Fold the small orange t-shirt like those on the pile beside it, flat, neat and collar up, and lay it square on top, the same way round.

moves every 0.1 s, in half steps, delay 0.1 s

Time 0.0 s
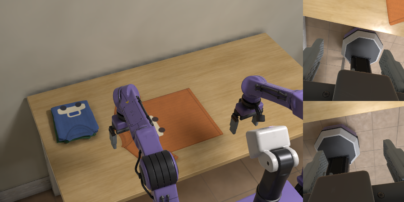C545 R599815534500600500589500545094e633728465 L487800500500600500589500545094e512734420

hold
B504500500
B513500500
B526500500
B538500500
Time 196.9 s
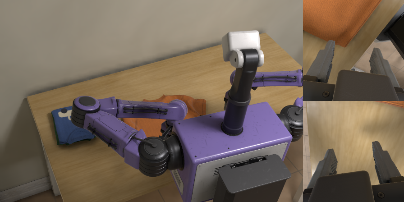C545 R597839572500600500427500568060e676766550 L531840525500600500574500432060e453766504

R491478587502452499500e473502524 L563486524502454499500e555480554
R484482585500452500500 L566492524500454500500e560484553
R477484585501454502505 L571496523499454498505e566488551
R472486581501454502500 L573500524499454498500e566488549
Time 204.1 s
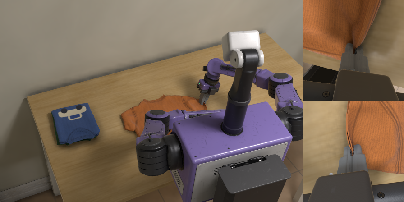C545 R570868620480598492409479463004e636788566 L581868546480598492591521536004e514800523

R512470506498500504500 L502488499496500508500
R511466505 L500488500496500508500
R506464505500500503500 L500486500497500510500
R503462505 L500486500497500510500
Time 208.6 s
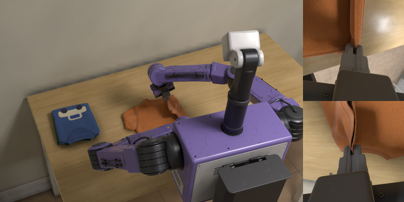C545 R525847603522592531412533464004e591773561 L568860541552583521577444531003e465813493

R483534493507500493500 L496506498507500485500
R484532494507500493500 L497506500505500487500
R485532493505500494500 L497506500506500488500
R488530494505498494500 L497506500505500489500
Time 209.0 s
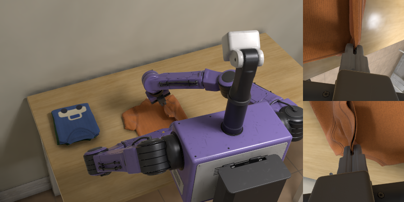C545 R522853602526590535414538466004e584778555 L567861540559577524571436529003e461814487

R489530495504498495500 L496506498503500490500
R492528496504498495500 L497506500503500490500
R493528497 L497506500
R493524497503500498500 L499504498503500493500e498508484
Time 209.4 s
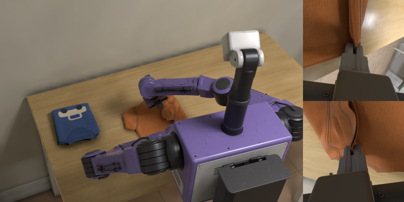C545 R520858601529588537416542466004e578782550 L566862540564573525568431527003e460814484

R496520498503500498500 L499504498e500508486
R497514500 L500504500502500496500e499506488
R500508500
R500504500
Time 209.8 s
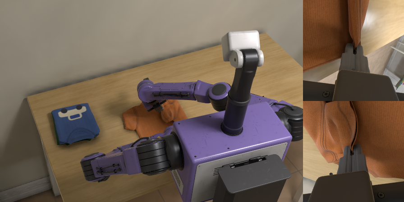C545 R520861601530587538416543466004e575785546 L566863540566571526566429526003e459815482

hold
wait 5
R499500498500500500515 L499500498500500503508
R497500500498500501514 L496500498498500504514
R496502498495500503500 L495500496496500508500
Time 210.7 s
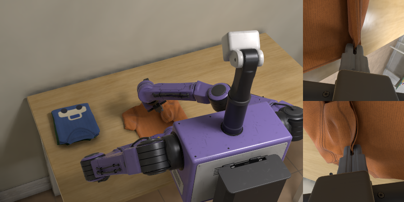C545 R520861601530587538416543466007e574786545 L566863540565571526566429526009e459815482

R496502498495502506504 L493500497495500511505
R499502498496502508500 L496500498493500515500
R500502500494502509504 L497500500493500517503
R500502500493500510500 L497502500492500520500
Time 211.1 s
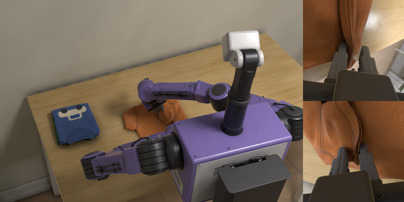C545 R519862601528589536415540466022e575785546 L565863540561575525570434528022e460814483

R501504502491500511500 L497502500490500524500
R500504500490500514500e534498530 L497504500489500530500
R503504500490502517504 L499506498487500534505
R503506500488502518500 L499506498485500535500e541494557
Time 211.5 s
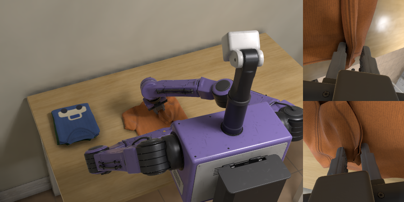C545 R519862601522592532412533464026e579784550 L565863540550584520578446531025e463813490

R503506500488502518500 L499504498485500535500
R500504500488500518500 L499504498487500534500
R499504498488500518500 L498504497487500534500
R496504498488500518500 L496504498488500531500e542486549
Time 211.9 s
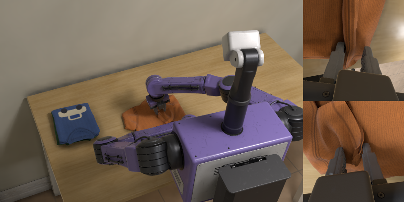C545 R519863601512596525409521464030e586784556 L564864539532594513587466535030e469811500

R496504498489500515500 L495504496488500531500
R494504499490500514500 L493506497490500527500
R494502499491500511500 L492504496490500524500
R490502497493502510500 L491504494491500519500
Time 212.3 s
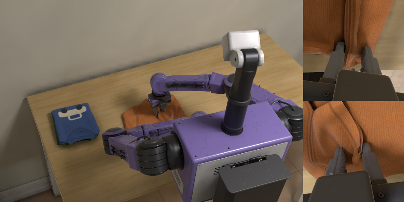C545 R519864600502598519408509462030e590784558 L564865539514599506592484537030e476809508

R489502495494500509500 L489502495493500515500
R485502493495500506500 L485502493494500512500e507496507
R483500493495500506500 L483502493495500511500
R479500491 L481500494
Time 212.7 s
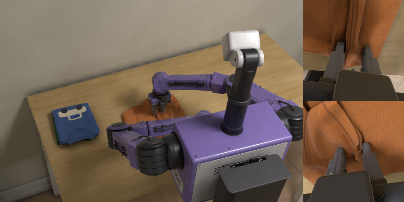C545 R517864600497599515407503462030e591784559 L562866538504600502593495538030e479806511

R479500491498500504500 L481500491499500506500
R480500492 L480500492
R480500492 L481500491500500503500
R480500492 L483500493
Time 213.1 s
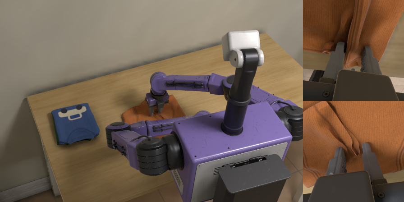C545 R513865599495599513407500463030e589785557 L558866537501600500593499538030e478806511

R481500491 L483500493
R481498491 L480500492
R483498493 L480500492e484502487
R484496494 L485498493
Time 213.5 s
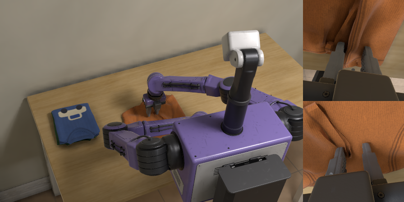C545 R510865597495599513407500463030e585785554 L555866535500600500593500537030e475805510

R490494497 L488496496
R494492499 L488492496
R498488501 L486488498
R498484501 L482486496
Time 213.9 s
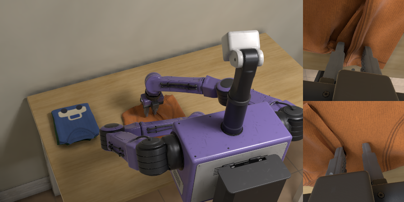C545 R508864596494599513407500463030e583785553 L553865535500600500593500537030e473805509

R499480498503500500500 L477482495500500500503
R499478498 L471480494e474488487
R499476498504500502506 L465476493e468486483
R500472500504500502500e518490514 L461474491e464484481
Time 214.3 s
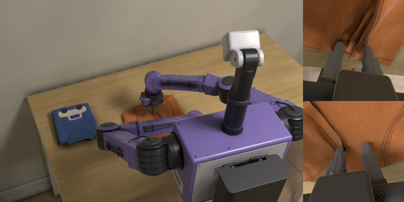C545 R507861596494599514407500463030e584783554 L549862534500600500593500537033e469803507

R502466503504500502504 L455470492498500501505e461478479
R506460505507500503500 L444464493e453474472
R513454508510500503505 L432456497e446466465
R523446511512500504500 L420450501e437458456
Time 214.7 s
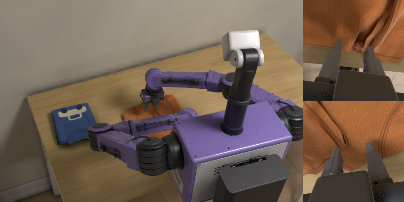C545 R508855597493598517407500463040e587781557 L541857532500600500593500537038e462799503

R529442514513500505505 L412446504500500500506e436454448
R536440516515500507500 L405446508e441456441
R536444516515500507500 L408448512
R536450516515500507500 L411454517
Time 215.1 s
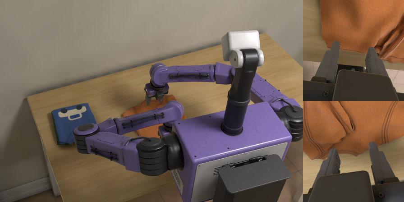C545 R512845599490596525407500463050e597774563 L527848533501600500593499537044e451792494

R535458515513500505506 L419460521
R535464515512500504500 L425466526
R532466514511500505500 L430470530498500501504e481478469
R532470514511500505500 L434474535e488488476
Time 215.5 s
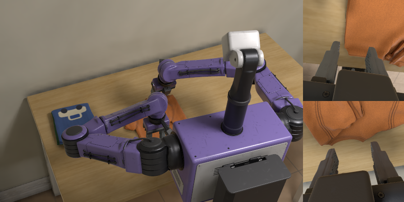C545 R518837602486593533407500463056e606768567 L512841536501600500593499537044e445785486

R529474514511500505503 L439478536
R528478512510500503500e539490507 L445480537
R527480510510500503500 L449482536
R524484510507500503500 L457486533
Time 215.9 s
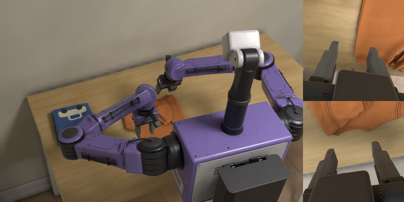C545 R523832604483590540407499463059e613764569 L501837542500600500593500537048e443783482

R521488509507500503500 L464490528
R513492505 L477494519
L488496511
hold
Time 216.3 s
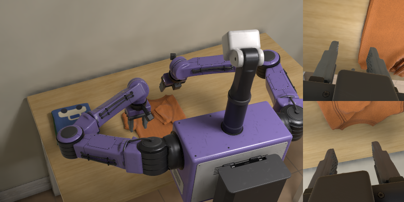C545 R527830606482588543407499463059e618763569 L494835547500600499593500537048e442781482

R500500500
hold
R500500497 L500500500
R501502484497500500500 L496504508
R504502468496500498500 L493510517
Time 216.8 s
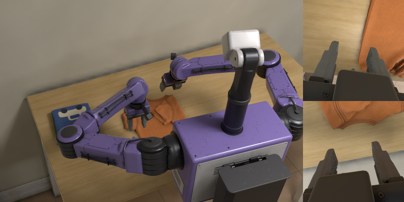C545 R527830606482588543407500462059e618763569 L494834548500600500593500537048e442781482

R504504450493500497500 L488514528
R503506439492500496500e500496500 L485518535e509516516
R505508430489500495500e497498500 L483520539
R504508423487500495500e494496499 L481522543
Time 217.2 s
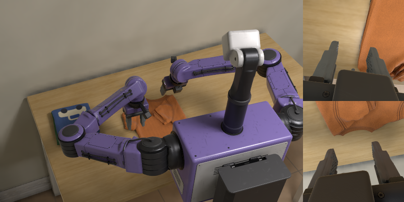C545 R528831598483590540407500462059e619762569 L492836552500600499593500537048e443782484

R506508415487500495500e492492499 L479522547
R505508411485500493500e492492499 L479524549
R506508405485500493500e489494498 L478524552
R507508402485500493500 L478526555
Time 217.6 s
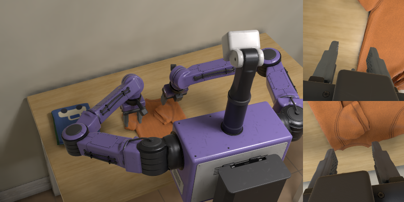C545 R529832584486593534407500463059e618761569 L489840560500600499593500537048e446785488

R507510402484500494500 L478526555
R507510402484500494500 L476526556
R507510402484500494500e480496497 L477526553
R508508404485500493500e480496497 L477526553
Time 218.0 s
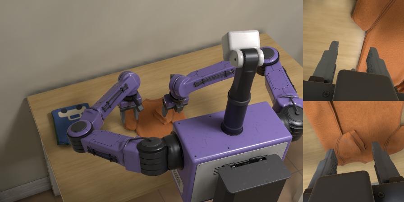C545 R530834567489596525407499463059e615759569 L485845569500600499593500537048e449787494

R507508409485500493500e478502496 L479524549
R506508415485500493500 L480522548
R504506423488500494500 L481522543e526516526
R505506430489500495500 L482520540
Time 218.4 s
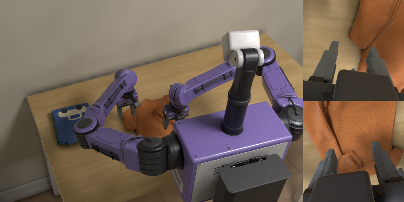C545 R531835551493598517407500463059e612759568 L481850578501600499593500537048e454789499

R505504438489500495500 L485518535
R505504448490500497500 L489512530
R503502466 L492508520
hold
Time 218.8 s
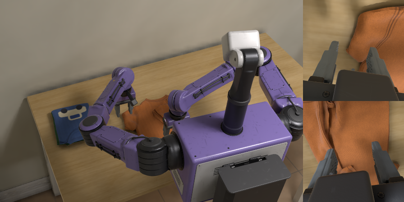C545 R532836540496599511407500463059e608758567 L478853585500600499593500537048e458791504

hold
hold
R488520486499500498497 L500504500
R474538474495500496493e459530490 L500512500502500499497
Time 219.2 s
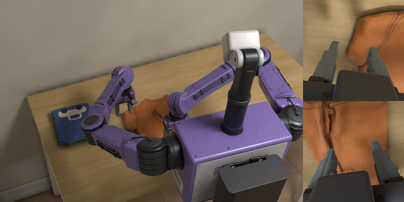C545 R532836538496599510407500463059e607757567 L478853586500600500593500537048e459791505

R462554463494500495500e442544485 L500516500502500499507
R458556461495500496496e447546484 L498518501
R458556461495500496500 L500516503
R461556462495500496496 L501516502500500497496
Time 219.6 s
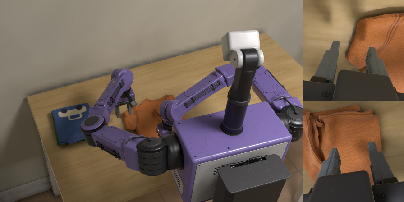C545 R525845532499600507407501463048e599763565 L478856586501600500593499537045e459792504

R461556462495500496500 L503516500
R461556462495500496496 L500518500
R461556462493500497500e454546469 L500518500502500499500
R463554465493500497500e461552469 L501518502
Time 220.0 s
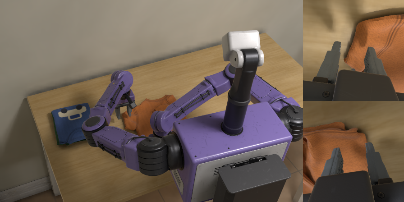C545 R518855525502600503407503463040e589770560 L478859586502600500593498537041e460793505

R474542474 L501516502502500499500
R486530488 L501516502500500497500
R497524495500500500500 L500520500502500496500e503516493
R500524500 L500522500502500496500
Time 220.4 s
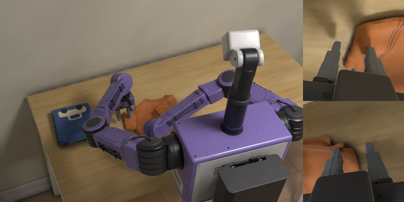C545 R514862521503600501407503463040e583777555 L478862586503600501593497537041e460794505

R500524500502500499500 L500524500504500495500
R500524500 L500524500
R500522500 L500522500501500494500
R501520502500500500495 L502518499501500494494
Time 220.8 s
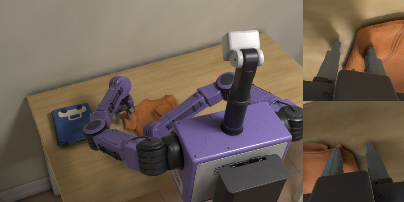C545 R514866521504600501407504463040e582780554 L478866586506600503593494537041e461796504

R504514502 L503512500
R504508502502500499495 L506506501502500496495
R507508503 L507504503
R507508503500500497495 L507504503502500496495
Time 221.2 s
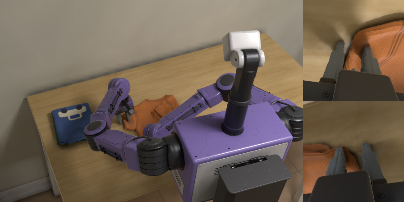C545 R515868522504600502407505463030e582780554 L479868587509600504592491537030e461797503

R508508504 L507504503502500496500
R508508504499500498495 L507504503501500494495
R510508503500500497500 L507504503501500494500
R508508504500500497495 L507504503503500493494
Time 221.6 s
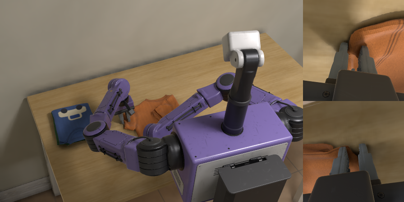C545 R516868522506600502407506463020e582780554 L480868587511599505592488537020e461797503

R508508504501500494500 L507504503503500490500
R508508504501500494495 L507504503505500489495
R510508503503500493500 L507504503505500487500
R508508504503500490497 L507504503505500487497
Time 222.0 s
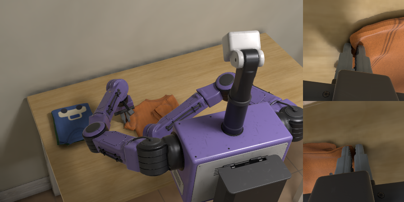C545 R517868522509600504408509463009e582779553 L481867587517598507591482537009e460798502

R510506503505500487500 L507504503
R508506504507500483500e478508479 L507504503501500494500
R507506503507500485500e483506483
R507506503503500490500
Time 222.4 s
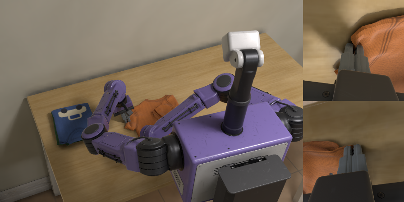C545 R518868523517598507409518463004e579779551 L482867588522597509590476536005e460799501

hold
R504506502
L503504500
hold
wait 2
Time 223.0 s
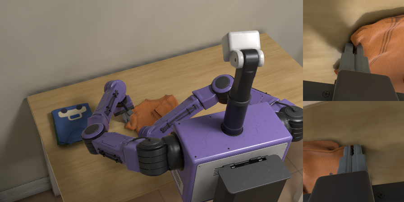C545 R518868523519598508409521463004e577779550 L482867588522597509590476536005e460799501

R501504502502500496500 L501498502500500497500
R501502502503500493500e494508492 L501492502
R501498502503500490495e488512486 L501488502502500496500
R503496500505500489500 L501484502e497502492
R503492500505500489500 L501480502503500498495
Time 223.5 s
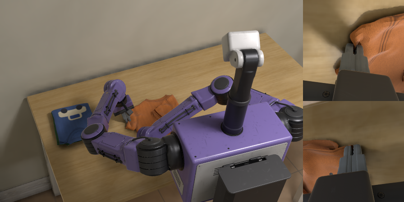C545 R518868523522597509410524463002e576780549 L482867588524597510590474536003e459798501

R503490500503500490500 L503478500
R501488502504500492500 L503476500
R501488502503500493500 L506476501
R503488500 L506474501502500499500
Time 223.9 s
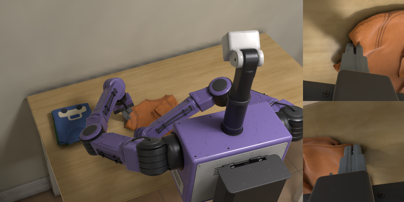C545 R519866523528595511412530464002e574780547 L483863588525596511589473536002e458798500

R503486500500502497500 L507472503
R506484501 L510468503501498502500
R507482503500500500500 L513466505
R513480505499500506500 L519464506500500507500e502488513
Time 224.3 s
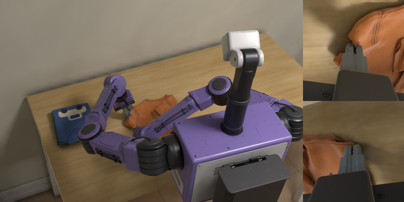C545 R519864523530595512412532465002e574778546 L484858588525596512589473536002e457796499

R516478506497500510500 L524460510500500510500e506488515
R520478508495500513500 L531460512498500514500
R523478508492500516500 L535462515496498515500
R524482510492500516500 L538468515497500517500
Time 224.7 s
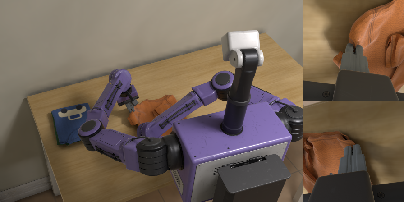C545 R521860524525596511411527464002e578774551 L487851590520597512590477536002e458794502

R524486510491500519500 L539474514497500517500
R523490508492500520500e561500540 L543480516498500518500
R523492508490500524500e572508542 L544482518498500521500
R525494507489500525500e578514540 L547484518499500523500
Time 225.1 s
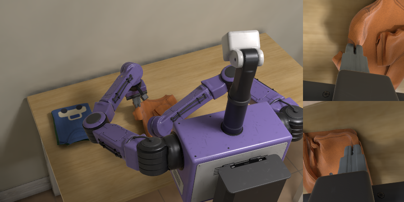C545 R525857526514599506408515463002e587773558 L494847592510599510592487537002e461790507

R524494510488500528500e583518537 L549488517497500524500
R523498508488500528500 L547492518497500524500
R522500507488500528500 L546498516499500523500e552494539
R519502506488500531500 L543502516499500523500
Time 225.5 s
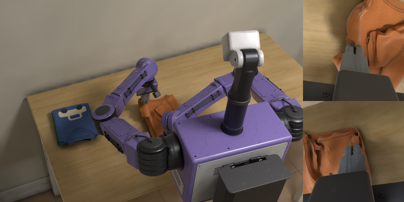C545 R529856527498600499407498463002e601775565 L502844596496600509593500537002e469787515

R519504506488500531500 L542508514501500522500
R518506504488500531500 L539512514501500522500
R518508504488500531500 L539514514499500520500
R513508505488500531500e586538497 L534516513499502520500
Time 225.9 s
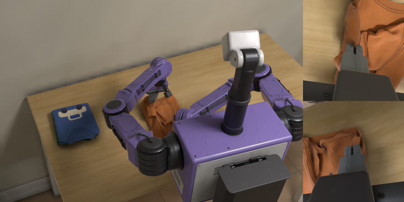C545 R533857528480598492409479464002e616780568 L510845598483598508592513537002e478786521

R512508504488500528500e581538494 L530518511500502517500
R511508505490500527500e575538488 L527520510502502516500
R510510503490500527500e568532486 L523524508502502516500
R508510504490500524500e563526485 L523524508500502514500
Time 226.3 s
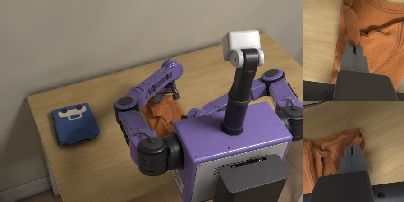C545 R535858529464592485415461466002e630786567 L515849600472596508590523536002e487786524

R507510503492500523500 L520526508500502514500
R505510504492500520500 L519524506501502512500
R505510504494500519500 L515524504500502510500
R504508502494500516500 L512522504500500507500
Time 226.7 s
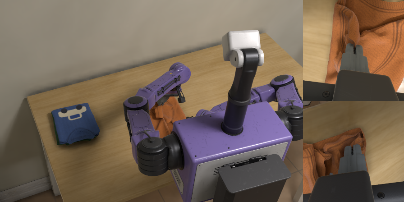C545 R536860530451585481421448468002e640790565 L519853602464593509588530535002e495787526

R504508502495500513500 L510520503500500507500
R503506500494500512500 L510518503500500507500
R503508500495500511500 L508516501500502507500
R503508500494500509500 L507516503499502506500
